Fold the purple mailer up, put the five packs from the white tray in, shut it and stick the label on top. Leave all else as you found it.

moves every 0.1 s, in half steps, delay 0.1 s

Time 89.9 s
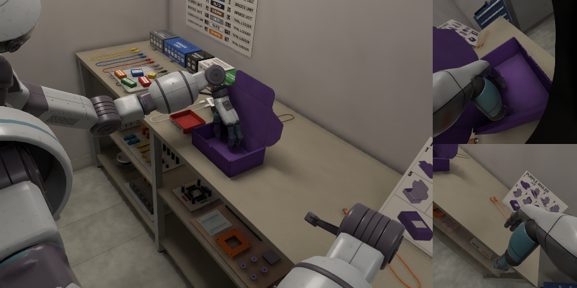C535 R588665371500600500567500574090t521503653i529614655m506614655e498644271 L521703548498600501435498576059t522481653i530401655m506402655e410671524

Rt500511500i500489500m500489500 L472386483500498500500t499500500i500502500
Rt500509500i500491500m500495500 L463394489500488500500t499499500
Rt500503500i500496500m500495500 L452414495498478500500
Rt500502500i500498500 L442444505498468500500t500499500
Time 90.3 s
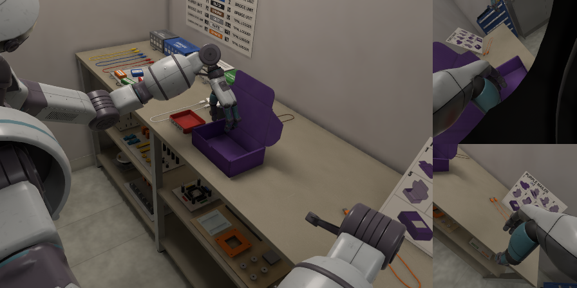C535 R588665370500600500567500574065t521516653i529601655m506601655e498644271 L516681545499600503433498574061t521483653i530402655m506401655e407667528

Rt500503500i500497500 L441468509498462500500
Rt500499500i500499500 L441488511498458500500
Rt500501500 L447494512498458500500
L449498512498458500500
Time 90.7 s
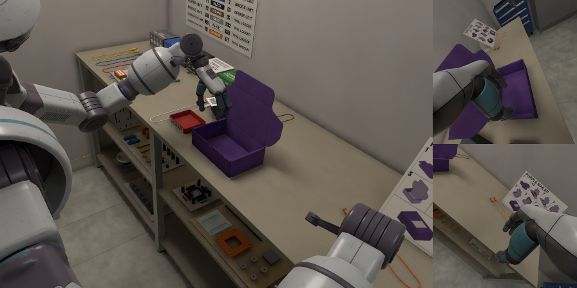C535 R588665371500600500567500574059t521518653i529597655m506599655e498644271 L504672547499600502416498555060t521483653i530402655m506401655e395672530

L452498513498458500500
L451500511498458500500
L453498511500458500500
L455498511500460500500
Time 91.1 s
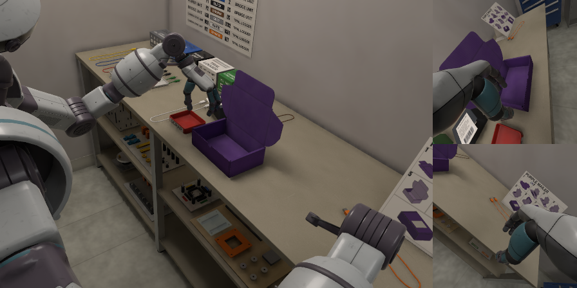C535 R588665371500600500567500574060t522518653i529598655m506598655e498644271 L494671549499600501404498528060t521483653i530402655m506401655e383678530

L455496511500460500500
L455498511500458500500e459522490
L457498508500458500500e463522487
L457498508500458500500
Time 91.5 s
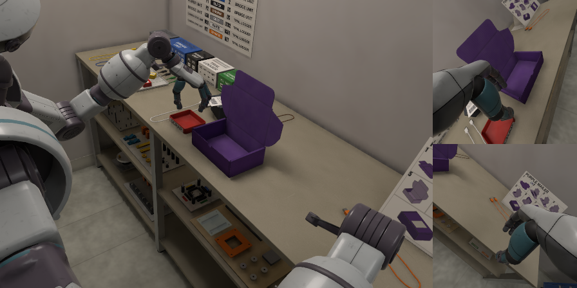C535 R588665371500600500567500574060t522518653i529598655m506598655e498644271 L485670551499600500400499499060t521483653i530402655m506401655e373682529

L457496510500460502500
L457498510500460502500
L459498510500458500500
L459496510500458500500
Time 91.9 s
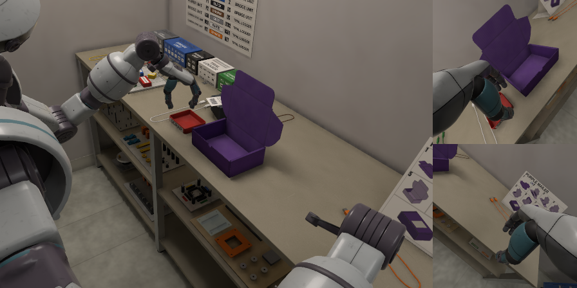C535 R588665371500600500567500574060t522518653i529598655m506598655e498644271 L477670553499600500404499471060t521483653i530402655m506401655e366685527

L457496510500458500500
L457496510500460502500
L457500508500460502500
L457498510500458502500
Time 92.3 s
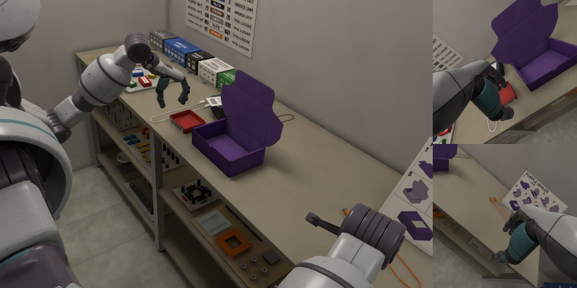C535 R588665371500600500567500574060t522518653i529598655m506598655e498644271 L468669555500600499417499444060t521483653i530402655m506401655e361688525

L457498510500458502500
L457496510500458502500
L455496509502460502500
L453496509500458502500
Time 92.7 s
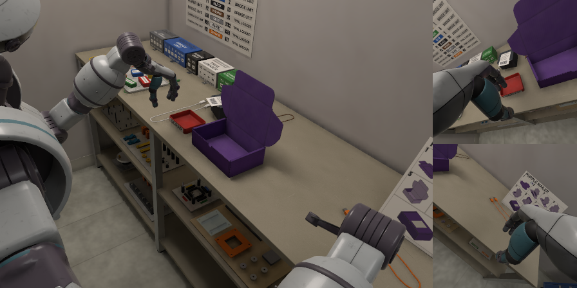C535 R588665371500600500567500574060t522518653i529598655m506598655e498644271 L459668557500600499437499422060t521483653i530402655m506401655e359689523

L453496511500460502500
L455496511500462502500e487496505
L459496510500466502500e446458539
L459496510500466502500e409412575
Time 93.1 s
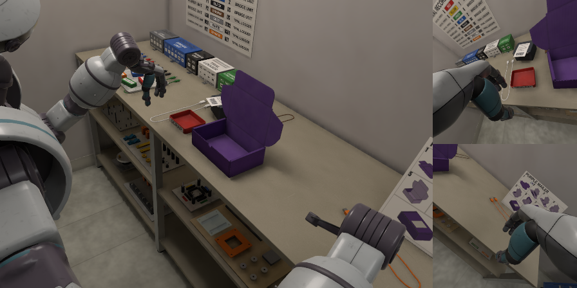C535 R588665371500600500567500574060t522518653i529598655m506598655e498644271 L450667559500600500461500408060t521483653i530402655m506401655e356690522

L454494513500466502500e393378590
L451498511498466500500e401376578
L457496510498470498500e422388560
L467496506498476500500e444414539
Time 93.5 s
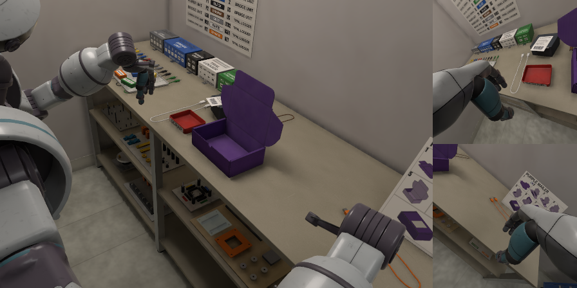C535 R588665371500600500567500574060t522518653i529598655m506598655e498644271 L441667561500600501484501401060t521483653i530402655m506401655e338670537

L480498504498486500500e471452520
hold
hold
hold
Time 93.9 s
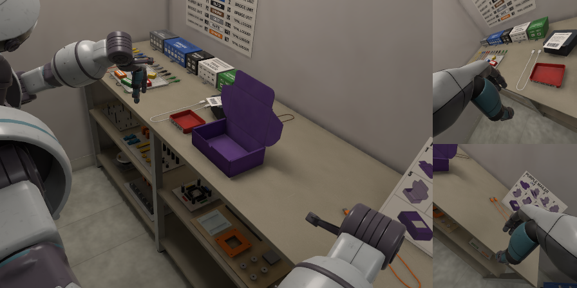C535 R588666370500600500567500574060t522518653i529598655m506598655e498644271 L436666562500600500496500400060t521483653i530402655m506401655e330658542

hold
hold
L500498500
R500500498 L498496500
R497500496 L496496501
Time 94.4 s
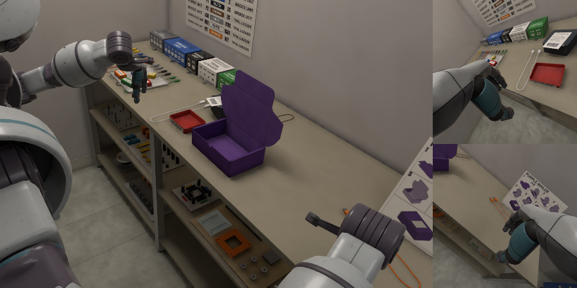C535 R588665371500600500567500574060t522518653i529598655m506598655e498644271 L436666562500600500496500400060t521483653i530402655m506401655e330658542

hold
hold
hold
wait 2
B500502500
